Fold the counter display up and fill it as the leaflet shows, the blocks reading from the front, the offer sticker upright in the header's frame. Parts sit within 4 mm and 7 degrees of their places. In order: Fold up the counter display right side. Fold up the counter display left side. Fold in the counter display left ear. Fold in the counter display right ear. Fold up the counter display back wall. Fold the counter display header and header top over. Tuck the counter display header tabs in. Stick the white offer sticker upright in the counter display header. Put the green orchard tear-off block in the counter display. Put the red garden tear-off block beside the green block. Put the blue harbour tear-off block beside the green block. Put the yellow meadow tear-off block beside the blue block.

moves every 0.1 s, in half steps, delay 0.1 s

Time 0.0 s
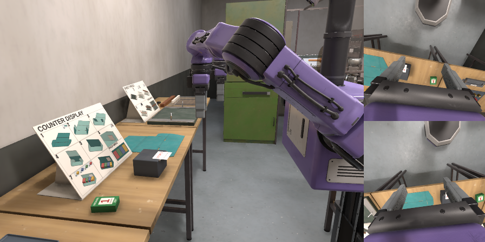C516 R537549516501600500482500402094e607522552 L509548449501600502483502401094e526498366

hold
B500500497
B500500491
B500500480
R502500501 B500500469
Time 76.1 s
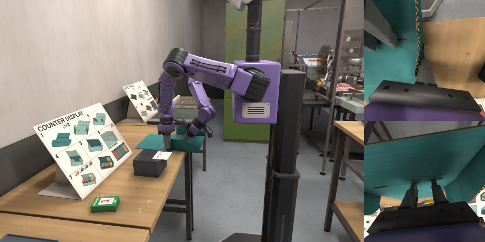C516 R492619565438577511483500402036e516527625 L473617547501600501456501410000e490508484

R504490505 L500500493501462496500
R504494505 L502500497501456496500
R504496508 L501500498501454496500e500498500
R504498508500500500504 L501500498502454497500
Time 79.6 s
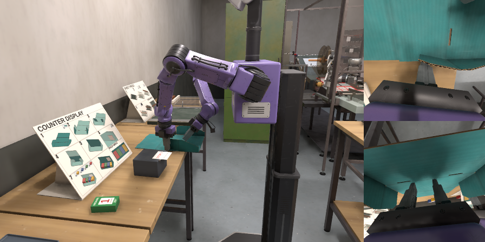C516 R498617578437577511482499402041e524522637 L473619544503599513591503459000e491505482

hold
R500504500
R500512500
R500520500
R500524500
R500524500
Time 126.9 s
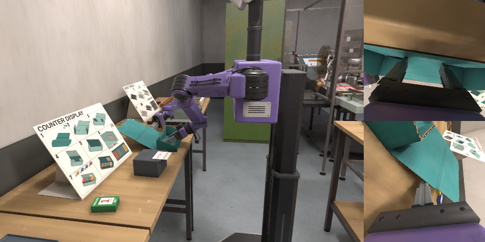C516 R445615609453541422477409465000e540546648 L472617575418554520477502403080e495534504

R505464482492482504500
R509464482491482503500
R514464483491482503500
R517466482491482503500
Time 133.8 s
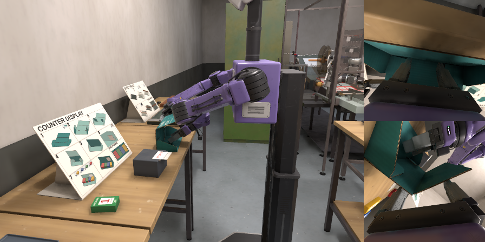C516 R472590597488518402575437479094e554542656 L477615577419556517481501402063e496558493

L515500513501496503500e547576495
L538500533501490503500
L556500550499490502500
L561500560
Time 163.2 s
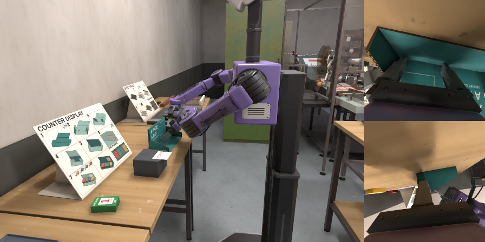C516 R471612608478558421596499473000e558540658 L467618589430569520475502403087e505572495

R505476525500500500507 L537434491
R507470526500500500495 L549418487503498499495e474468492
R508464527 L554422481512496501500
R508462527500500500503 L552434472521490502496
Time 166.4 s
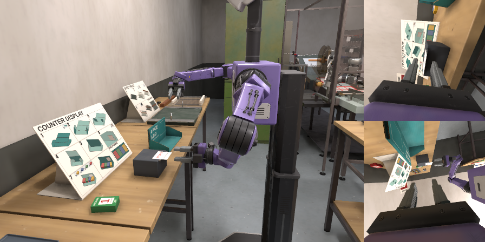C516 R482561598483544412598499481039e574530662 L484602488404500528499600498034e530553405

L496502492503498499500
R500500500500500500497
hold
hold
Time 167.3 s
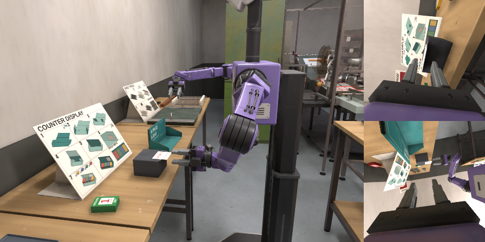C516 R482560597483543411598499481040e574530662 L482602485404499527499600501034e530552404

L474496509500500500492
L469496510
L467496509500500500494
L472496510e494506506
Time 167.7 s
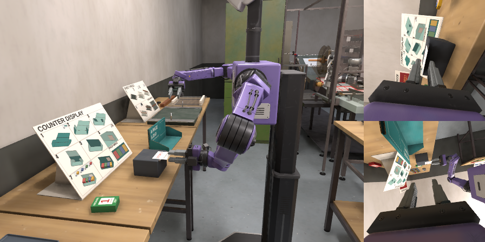C516 R482560597483543411598499481040e574530662 L478602486404499526499600501022e528553405

L478498507
L488498504500498500500
hold
L500500500
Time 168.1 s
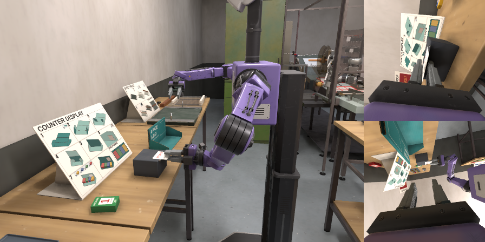C516 R482560597483543411598499481040e574530662 L474602487403498526499600501016e527553406

hold
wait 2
L500502500500500500484
hold
hold
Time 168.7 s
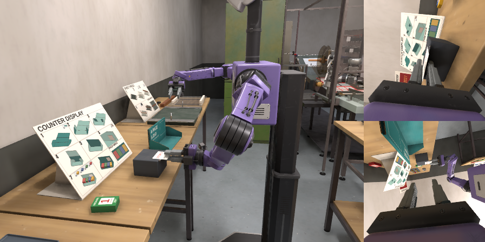C516 R482560597483543411598499481040e574530662 L474602487403498526499600501014e527554406

hold
hold
hold
L503500499
L504498498
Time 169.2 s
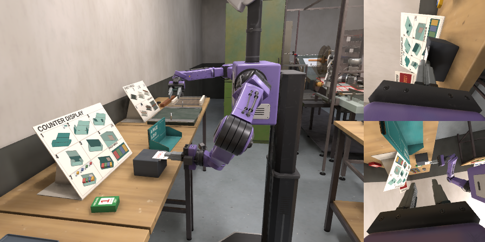C516 R482560597483543411598499481040e574530662 L474602487403498526499600501000e527554406

L508496498
L511492498
L512492496
L512490496
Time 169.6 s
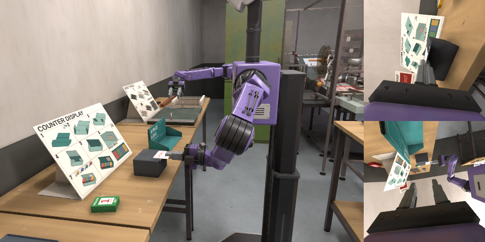C516 R482560597483543411598499481040e574530662 L476601487403499526499600501000e528553406

L512492496
L512492496
L512492496
L512492496
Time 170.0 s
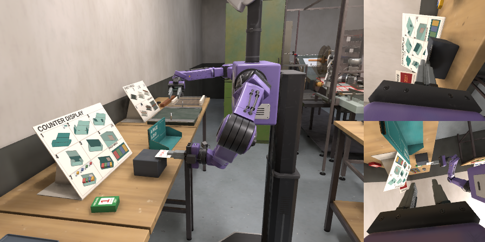C516 R482560597483543411598499481040e574530662 L478600487403499526499600501000e529552405

L512490496
L509492497
hold
L503498499
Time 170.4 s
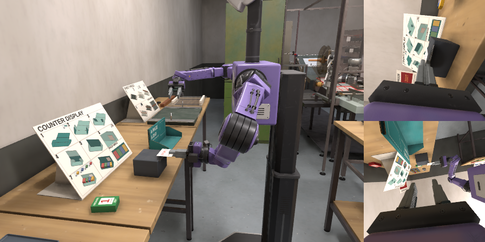C516 R482560597483543411598499481040e574530662 L479598486403499526499600501000e530551404

hold
hold
R501500498498502496500 L507490512501502503500
R502502497494502491503 L512478525503504507500
R505504496491506484500 L522462543504506512500
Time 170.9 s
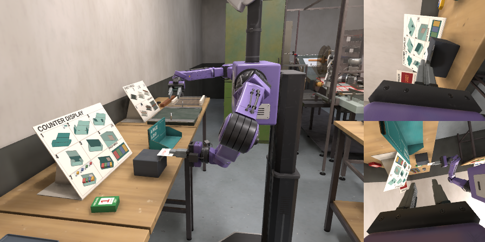C516 R482560597483543411598499481040e574530662 L480598486403498526499600501000e530551404

R506508494490508479493 L527452557506506516500
R506508494488510475500 L530446571508506517500
R507508490487510472500 L530446581507506519500
R507510490486510471500 L526452587508508520500e470562548
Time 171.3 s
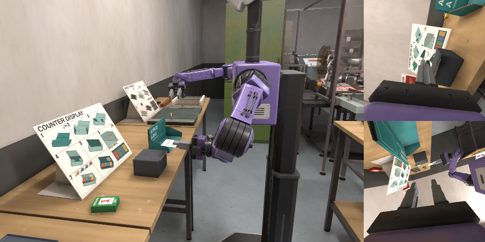C516 R483561596484540410596486477036e574530662 L484590496405489529490599505000e527555407

R507510490486512471497 L524458590508508520500
R507510490486512471507 L520464593508508520500
R507510490486512471500 L519468594507508519500
R507510490486512471500 L515470597507508519500
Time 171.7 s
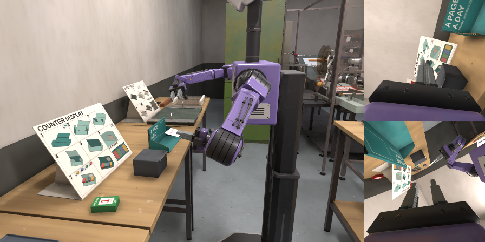C516 R484563594484535408591468473033e575531662 L488584510408478532480597509000e522566415

R506510492486512471497 L514472598507508519500
R506510492486512471500 L511474599508508520500
R506508492486510471500 L510474600508508520500e478552584
R507510490487510469500 L507476601507508519500
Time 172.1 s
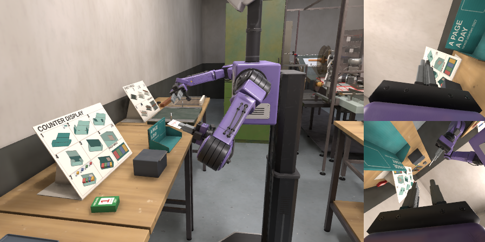C516 R485565593483530406583452470030e575531662 L490579526412466534470594514000e517576428

R507510490487510469497 L506478603507508519500
R505510489484512470507 L502480605507510519500
R504510491486512471500 L501480607507510519500
R506510492486512471500 L497482609507510519500
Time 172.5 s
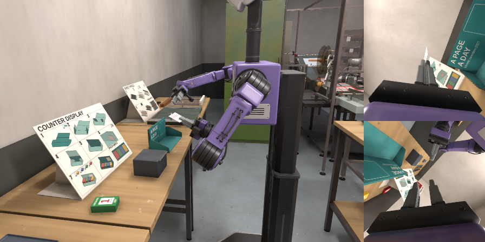C516 R486566591482525405571437470027e576532662 L491576542418456536460590520000e514583442

R506510492486512471500 L495484608507508519500
R506508492486512471500 L492486608505508518500e486508596
R506508492486510474497 L491490603506508516500
R504508493488508478507 L490494587504508512500
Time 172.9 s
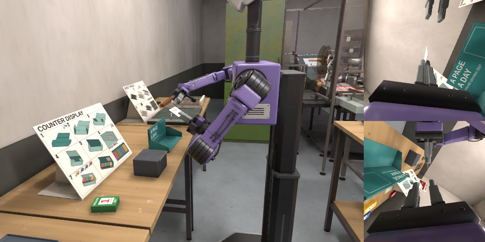C516 R487568590480521404558424471027e577532662 L490573560425446537452584525000e511585459

R504506493492506483500 L490496568503506509500
R501504496495504489500 L493498543
L497500522499502504500
hold
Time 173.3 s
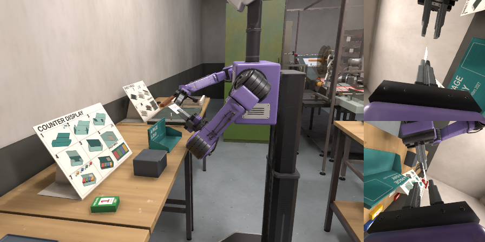C516 R488569589478518404550418473024e578533662 L489573570429441538448581528000e510585470

R501500498
L500500500500502500500
hold
hold
hold
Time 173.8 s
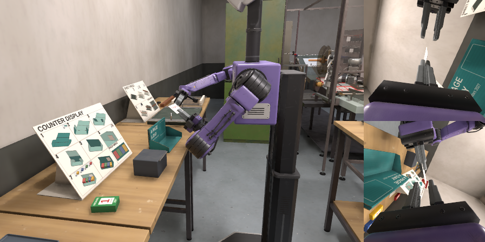C516 R488569589478518404550417473024e578533662 L489573571429441539448580528000e510585471

R499500494
R496500488
R496502478
R494504469500500500495
R495504465
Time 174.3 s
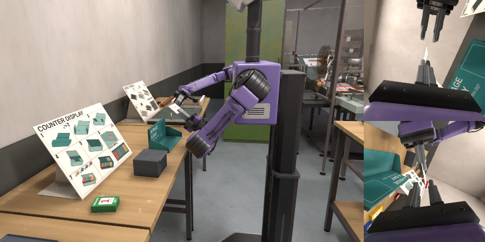C516 R488569588478518404550417473024e577533662 L489573571429441539448581528000e509585471

R494504462500500500492
R493504467
R495504475
R497504483e494508498
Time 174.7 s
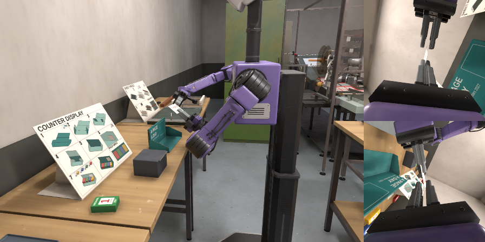C516 R486570582478518404550417473014e574533662 L489573571429441539448581528000e509585471

hold
hold
hold
hold
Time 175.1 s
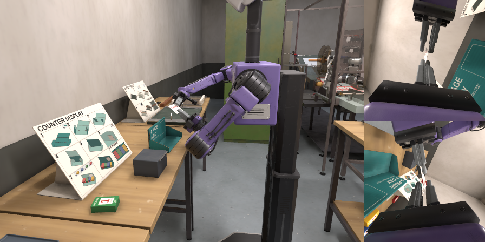C516 R486570580478518404550417473014e573534662 L489573571429441539448581528000e509585471

R500498500500500500486
hold
hold
hold
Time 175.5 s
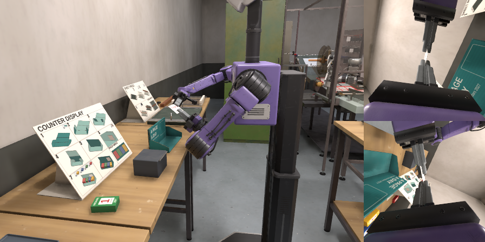C516 R486570580478518404550418473000e573534662 L489573571429441539448581528000e509585471

hold
R500500500
hold
hold
L501500498500500500520
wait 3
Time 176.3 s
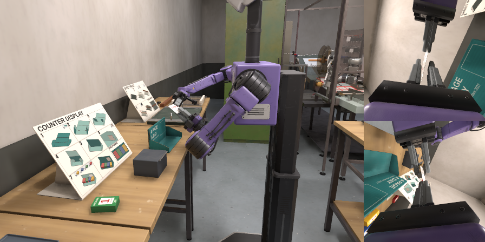C516 R486570580478518404550417473000e573534662 L489573571429441539448581528020e509585471

L502502497
L509508494
L521518487
L534528482
R502500501502500501500 L535526480499500497514
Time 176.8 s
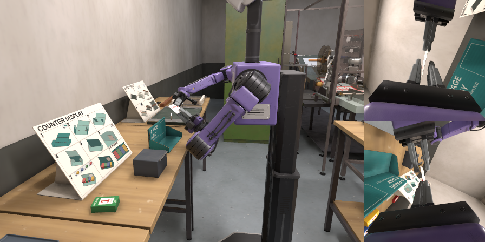C516 R486570580478518404550417473000e573534662 L490574570429441539448581528020e510586470

R503500507503500507500 L526516483497500491500
R501502513507500512500 L510500485493498481500
R502502518511500519500 L500492486489498473500
R500506522513500523500 L494486484486498467500
